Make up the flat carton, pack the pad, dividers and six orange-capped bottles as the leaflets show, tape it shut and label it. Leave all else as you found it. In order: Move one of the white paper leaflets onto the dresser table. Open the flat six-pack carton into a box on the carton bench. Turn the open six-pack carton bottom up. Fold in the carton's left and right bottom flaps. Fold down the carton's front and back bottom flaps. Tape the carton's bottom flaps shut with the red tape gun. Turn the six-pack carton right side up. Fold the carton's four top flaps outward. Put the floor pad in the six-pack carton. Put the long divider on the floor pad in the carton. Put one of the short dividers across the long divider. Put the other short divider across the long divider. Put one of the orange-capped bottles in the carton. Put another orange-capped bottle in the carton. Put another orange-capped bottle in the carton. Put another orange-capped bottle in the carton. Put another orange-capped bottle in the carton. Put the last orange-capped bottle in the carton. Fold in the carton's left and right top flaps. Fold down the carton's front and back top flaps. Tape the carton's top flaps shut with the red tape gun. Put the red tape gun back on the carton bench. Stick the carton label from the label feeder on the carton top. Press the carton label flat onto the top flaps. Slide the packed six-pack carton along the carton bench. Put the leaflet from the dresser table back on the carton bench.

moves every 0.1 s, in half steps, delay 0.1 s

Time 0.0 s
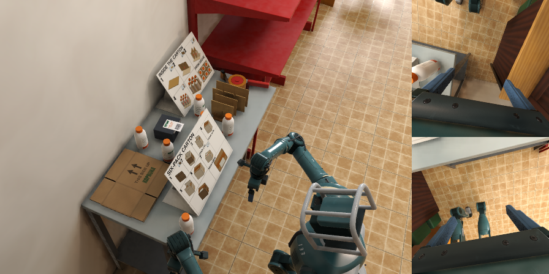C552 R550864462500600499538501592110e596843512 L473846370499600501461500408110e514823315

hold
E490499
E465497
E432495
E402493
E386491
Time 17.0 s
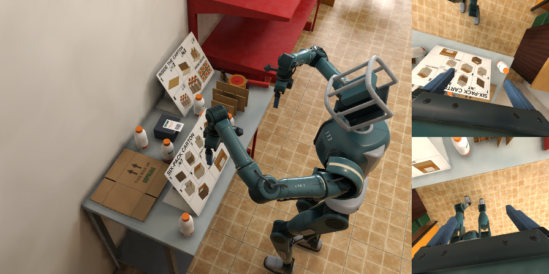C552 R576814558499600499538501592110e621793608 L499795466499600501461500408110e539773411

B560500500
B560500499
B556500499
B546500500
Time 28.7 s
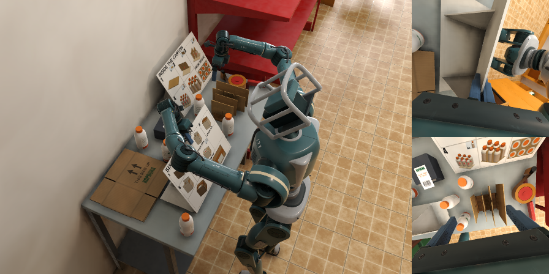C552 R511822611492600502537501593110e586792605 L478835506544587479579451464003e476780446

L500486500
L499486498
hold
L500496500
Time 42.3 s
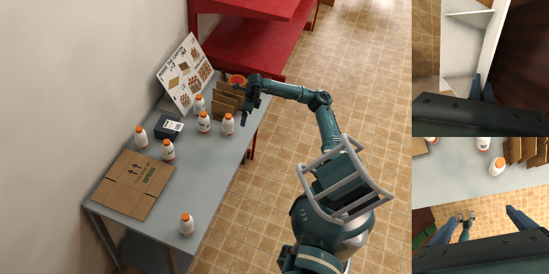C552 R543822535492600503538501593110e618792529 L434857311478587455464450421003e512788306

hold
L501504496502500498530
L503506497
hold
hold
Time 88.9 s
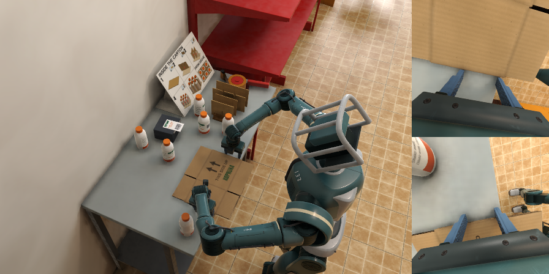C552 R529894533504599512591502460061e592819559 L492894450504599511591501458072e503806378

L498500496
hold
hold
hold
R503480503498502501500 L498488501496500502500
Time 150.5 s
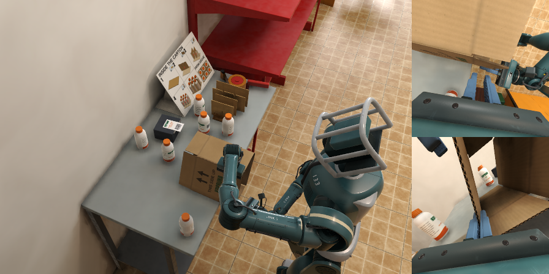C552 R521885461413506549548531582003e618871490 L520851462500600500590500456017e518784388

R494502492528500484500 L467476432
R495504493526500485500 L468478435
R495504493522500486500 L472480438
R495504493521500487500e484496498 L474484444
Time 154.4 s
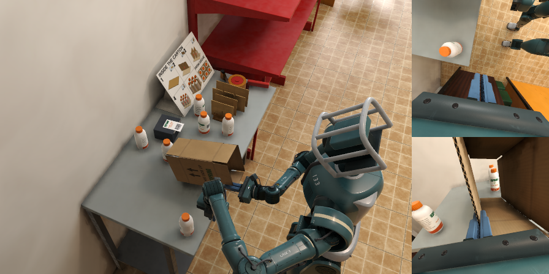C552 R518863469412529537538497592003e613867504 L502833411499600500591501459005e529781341

R494452522493492479500 L499494492
R494450522493492479500 L501494491
R495450524496492480500 L501494491
R498452525496492480500 L501496491
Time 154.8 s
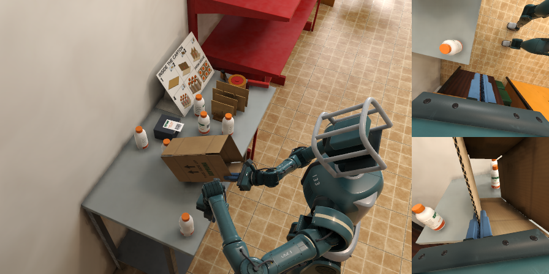C552 R517851474416547528530496595003e605863507 L502832409499600500591501460005e530780339

R502460519494496481500e458476505 L501496491
R505466511493502479500 L499496492
R505468507495504478500 L498494490
R506470504495504478500 L498494490
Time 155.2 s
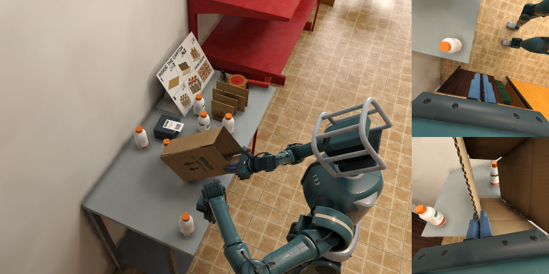C552 R517843477425561524527496596003e596858506 L502831407499600499591500460005e531780338

R507470506495502478500 L499494492
R505468502496500480500e455464491 L499494494500498500500
R499468494496498486500e445420565 L499494494
R503478501496502486500e448376622 L499496494
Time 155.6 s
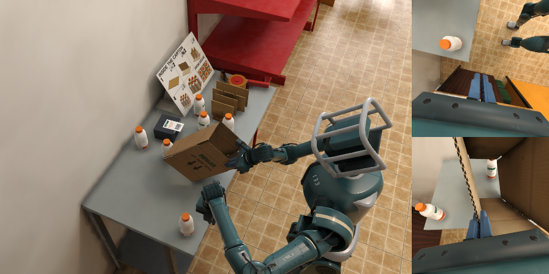C552 R518836478435573522527495596003e585848508 L502829405499600500592500460005e532780337

R506486515497506484500e464378611 L499498494
R508484514495504483500e476400567 L499496494
R507474506494502481500e477410542 L499496492
R507468506495504478500e478414529 L497494493
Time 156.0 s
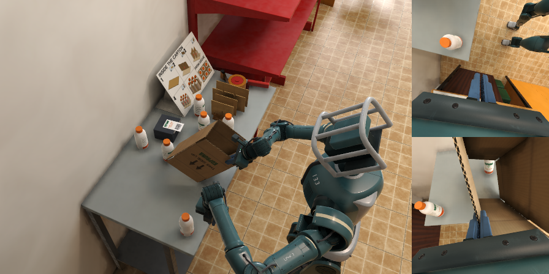C552 R519832479445581521529494596003e579825525 L501829404499600500592500460005e532780336

R507466506495504478500e482418519 L498494494
R508474503493504479500e488432512 L499494494
R512484497493504479500e490448507 L499494492
R512492493493504479500e492460501 L498496490
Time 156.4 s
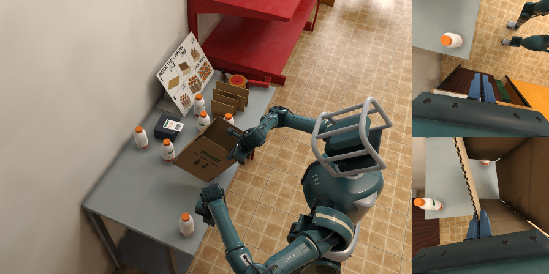C552 R521826480460590519531494595003e575811528 L501827402499600500592500460005e533780335

R512492493493504479500e494462501 L498494490
R513492495493504479500e493464499 L501494491
R513494495493504479500e492468497 L501494491
R513492495493504479500e494470496 L498494490500498500500
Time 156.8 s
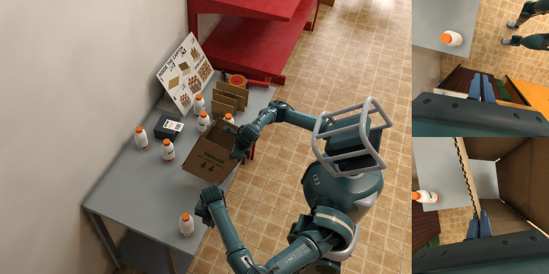C552 R524825479476596515533494594003e574804528 L501826400499600500592500460005e534781334

R512492493493504479500e497468497 L498492490
R512492493493506479500e496470495 L501494491
R513494495493506479500e494472496 L501496493
R513492495493504479500e496474495 L499496492e502504499
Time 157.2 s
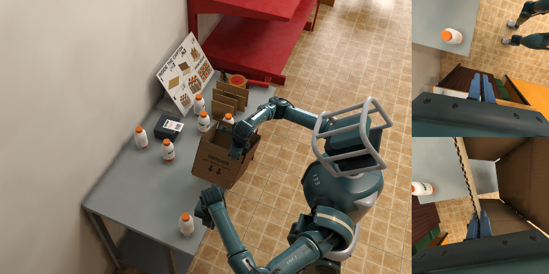C552 R526823477493599510536494593003e573797527 L501825398499600500592500461005e535780332

R512490493493504479500e495474493 L499494492e502500499
R508490494496504484500 L499496494
hold
R500500500499500498500
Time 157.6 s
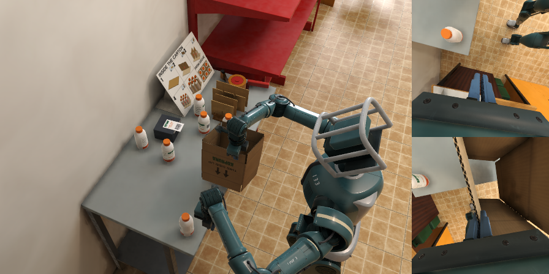C552 R528821476506600505537493592003e572794525 L500824397499600500592501461005e535780332

R500500500
hold
Re504480505
Re508458509
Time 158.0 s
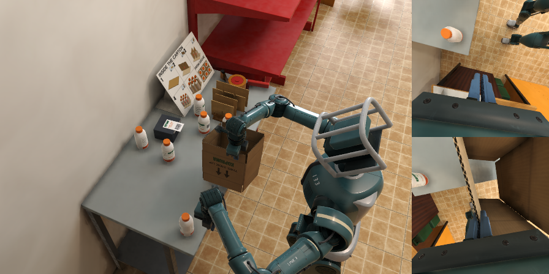C552 R528821476507600505537493593003e572793526 L500824397499600500592501461005e535780332

Re514446512
Re514444507
Re515444505
Re513444501
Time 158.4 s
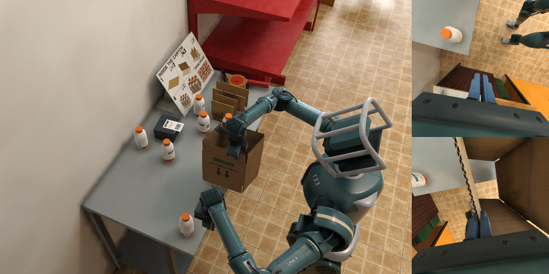C552 R528822476507600505537493593003e574784527 L500824397499600500592500461005e535780332

hold
hold
hold
hold
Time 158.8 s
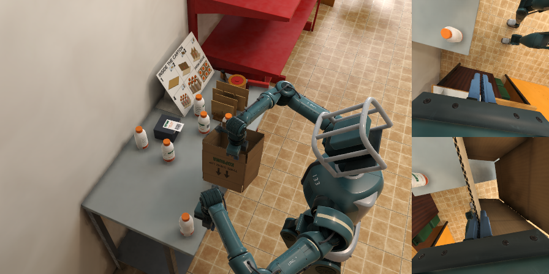C552 R528821476507600505537493593003e576777527 L500824397499600500592501461005e535780332

hold
B502499500
B511496500
B524492500
B538488500
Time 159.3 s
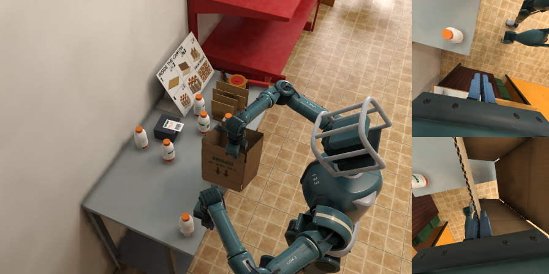C552 R525821479506600505537493593003e572778530 L498824400499600500592501461005e532780335

B548485501
B556482501
B559481501
B560481500
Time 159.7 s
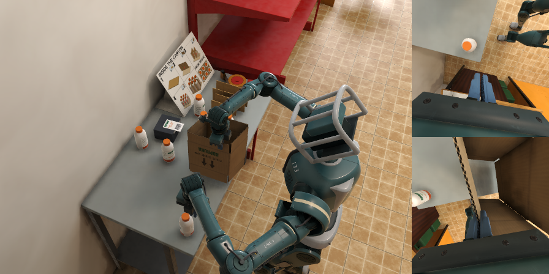C552 R506821494506600505537493593003e554778546 L479824415499600500592501461005e514780350

L500500500 B556482500
B550484500
B540487501
B529491500
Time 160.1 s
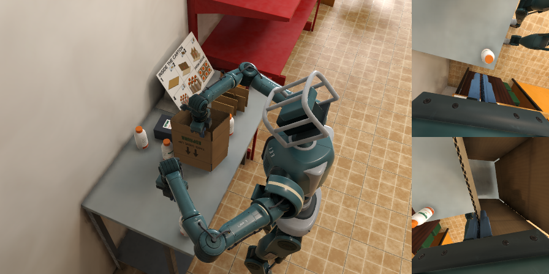C552 R489822509507600505537493593003e537778560 L461824430500600499592500461005e497780365

B516495500
hold
hold
hold
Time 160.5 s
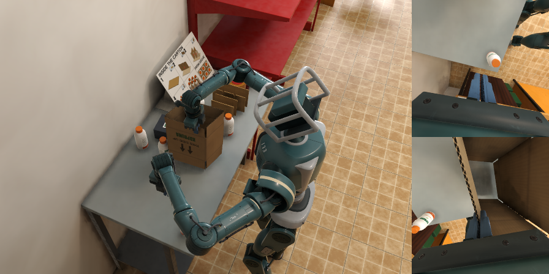C552 R486821512507600505537493593003e534778563 L458824432499600500592500461005e494780367

hold
hold
hold
hold
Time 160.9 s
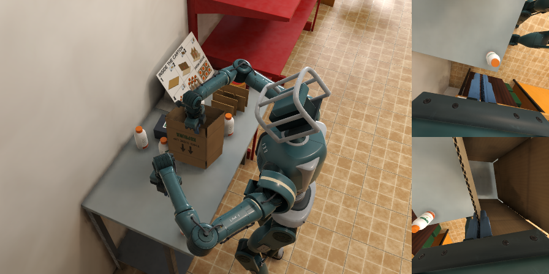C552 R486821512507600505537493593003e534778563 L458824432499600500592500461005e494780367

R510500476
R517504454503498501500
R521506441502494499500
R520506439
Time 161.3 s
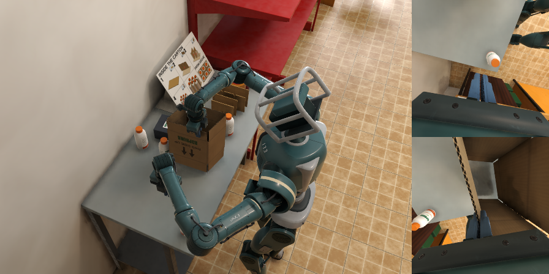C552 R489822504507600506535492593003e531777559 L458824432499600500592501461005e494780367

R521506441502496499500
R521506441502496499500
R522506439502496499500
R524506438500496500500
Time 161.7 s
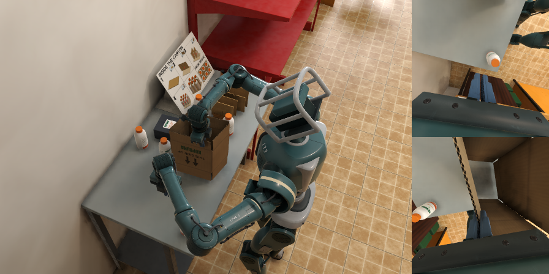C552 R493824491507599507533491594003e528777552 L458824432499600500592500461005e494780367

R523506442500496500500
R522508449502496499500
R515518468e493500477
R508528488
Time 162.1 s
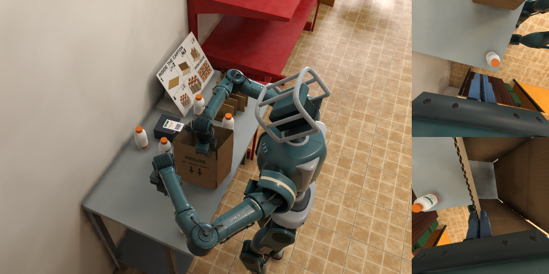C552 R497825481507599508530491595003e525777546 L458824432499600500592500461005e494780367

R502522499
hold
hold
hold
R498500501
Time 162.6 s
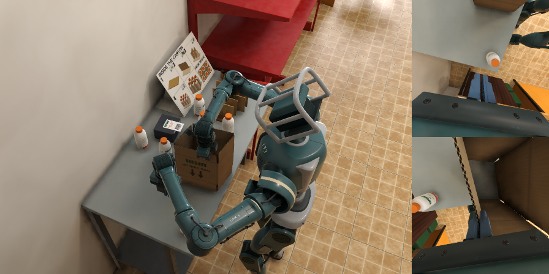C552 R498829481507599508530490595003e525779545 L458824432499600500592501461005e494780367

R498504501
R498506501
R500506500
R500506500
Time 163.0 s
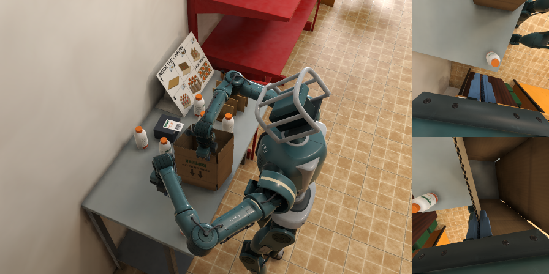C552 R498830481507599508530490595003e525779545 L459824432499600500592501461005e494780367

R500500500
hold
hold
hold
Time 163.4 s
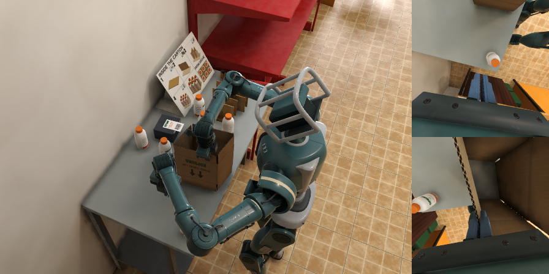C552 R498830481507599508530490595003e525779545 L458824432499600500592501461005e494780367

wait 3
R501502502499500498519
hold
R502502504
R502502504500500500500
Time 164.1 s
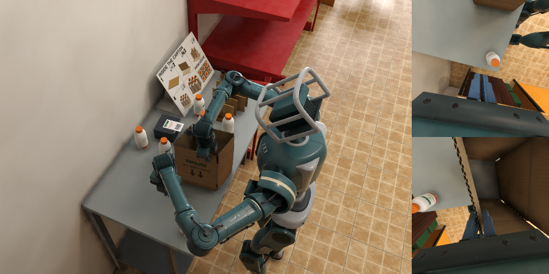C552 R498830481508599507530491595017e525779545 L458824432499600500592501461005e494780367

R501500502
hold
hold
R498472496
R498446494
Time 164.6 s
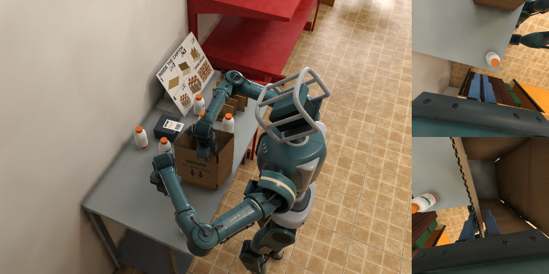C552 R498830481508599507530491595022e525778545 L458824432499600500592501461005e494780367

R498432494
R501438497501498502503e511456491
R508460508499486503500
R519484518495474504494
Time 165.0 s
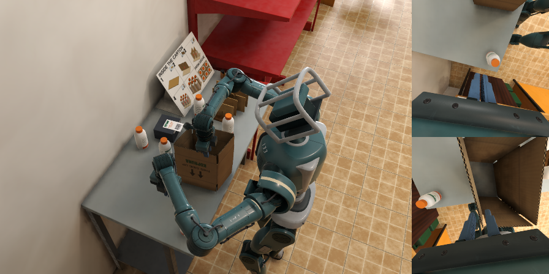C552 R498816481506600508529491595025e527771544 L458824432499600500592500461005e494780367

R523496525493468505500
R522498526494468507497
R522498521496468506500
R522498521495468504500
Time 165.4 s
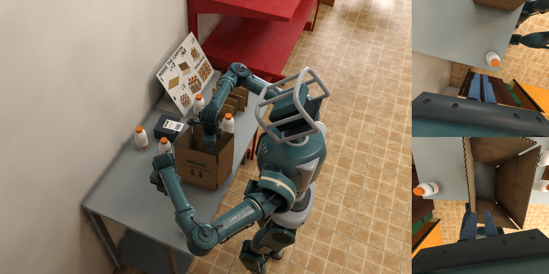C552 R502815486501600504507496600017e530772553 L458824433499600500592501461005e494780367

R524498520495466504500
R524498520495466504496e520504537
R525498522495468504500
R525498522493468505500
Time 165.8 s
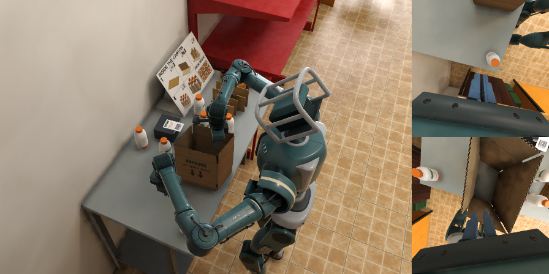C552 R508815490496600500482499598013e534774561 L458824432499600500592500461005e494780367

R525498522493468505500
R525498522496468506497
R525498522496468506500
R525498522495466504500
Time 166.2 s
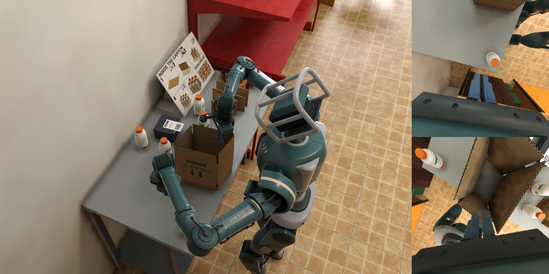C552 R513814495492600495459501591009e539777569 L458824432499600500592501461005e494780367

R525498522493466505500
R524500520493468505500
R524500520495468504500
R526500520495468504497
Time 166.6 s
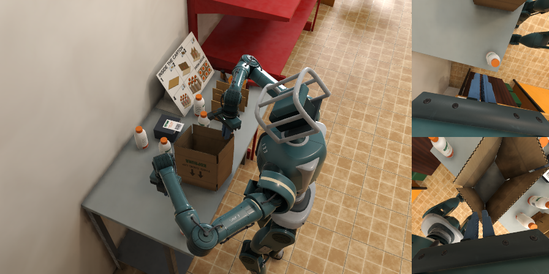C552 R518814499491599489441503580009e543781575 L458824432499600500592501461005e494780367

R526498520495468504500
R526496520496468506491
R526496521496466506500
R526498521493466505500
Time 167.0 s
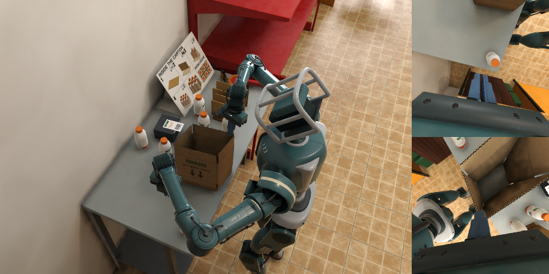C552 R524813504490598483421503561000e550786582 L458824432499600500592501461005e494780367

R526498521493468505500
R524498520495470504500
R516500513497480503500
hold
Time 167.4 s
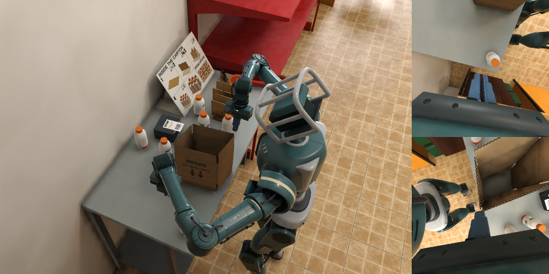C552 R529813509491597476409502542000e557790587 L459824432499600500592501461005e494780367

hold
hold
R498500494 L497494525504498498500
R496502486502498499500 L494490552507498497500
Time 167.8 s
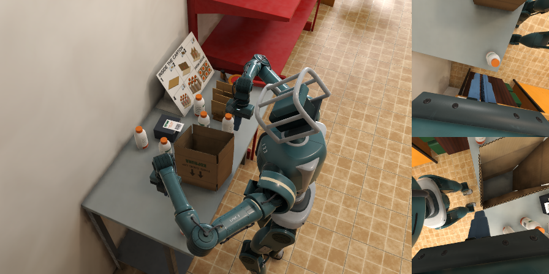C552 R529813509491597476409502540000e557790587 L458824432499600500592501461005e494780367

R496502484500496500500 L493488566509498496500
R496502484500496500500 L496488567509498496505
R496502484500496500500e487492490 L496488567509498496505
R495502483500496500500 L494488568509496496497
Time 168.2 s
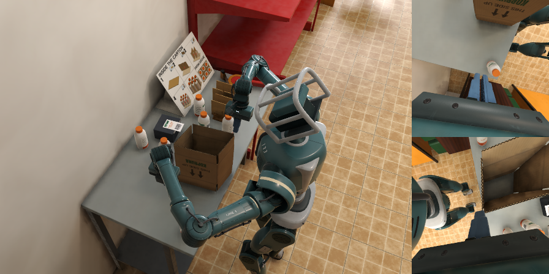C552 R528814506492597476408502538000e553789585 L457821446502600506593500463010e487778378

R495504483 L493488566510496498500
R496504484500496500500 L493486566510498498492
R496504484500496500500 L493486566512498497500e484486544
R497502482500496500500 L493486566511496495500
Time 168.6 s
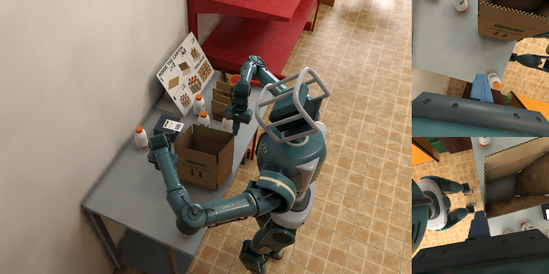C552 R527814502493597476407502536000e550789582 L456819461504599513594500465000e483775387

R497502482 L492486564509496496500
R497502482500496500500 L493486566509498496500
R497500484 L493486566510498498500
R496500484500496500500 L495488565510498498500
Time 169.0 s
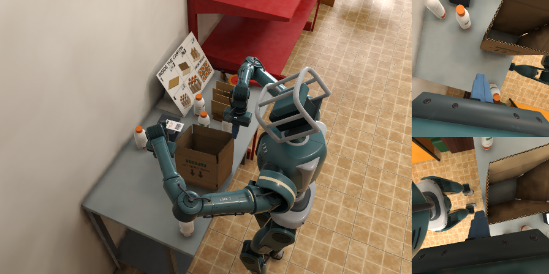C552 R527815498493597476406502533000e546788580 L454816474507598520594500467000e480774397

R495502483 L504498561
R495504483500496500500 L515506557
R495508489 L521510554
R497512493 L521510554
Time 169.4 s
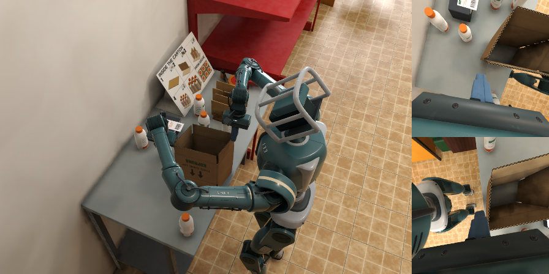C552 R526815495494597476405502531000e543788577 L456816487508597523595500468000e479774407

R495516493 L521510554
R495518493 L519510555
R495516493 L518512553e502496545
R496516495 L518512553
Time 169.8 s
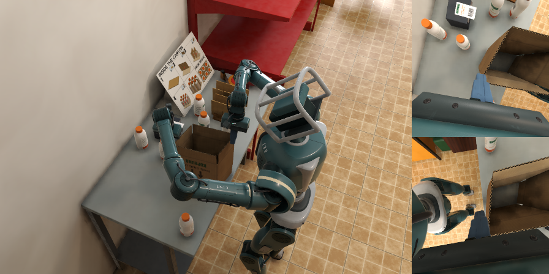C552 R525818494494597476405502531000e543789577 L459817497508597523595500468000e478774414

R496516495 L515518541
R496516495 L512526528
R495516493 L513530521
R496516495 L512528519
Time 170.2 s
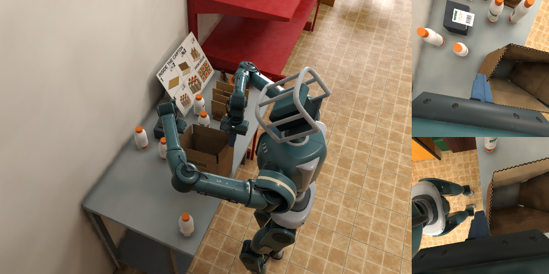C552 R524822493494597476405502531000e541792576 L463822507508597523595500468000e478775422

R497510497 L510518513
L502506506
L500500500
L499500498
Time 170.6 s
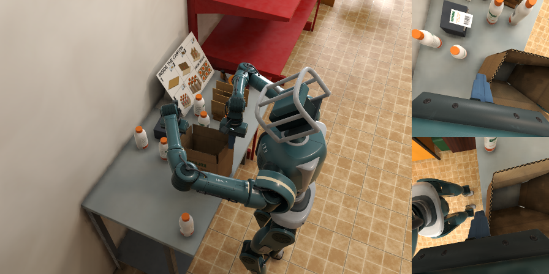C552 R523824492494597476405502531000e541793575 L464825509508597523595500468000e478776424

hold
hold
R494500502 L506500498
R489500505 L511500495
